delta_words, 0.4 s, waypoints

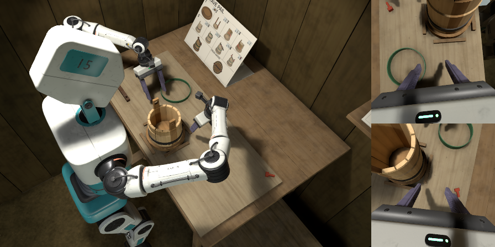R 69 1210 804, -23 93 27, 78 1 62, 80. L -141 1230 1003, 22 93 -29, -79 -1 -61, 80. Base. Camera 1299, 0 83 56, 100 0 0

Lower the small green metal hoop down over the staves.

R left 7 down 7 away 94 cw 3 L right 25 down 3 away 89 cw 3 B500500500
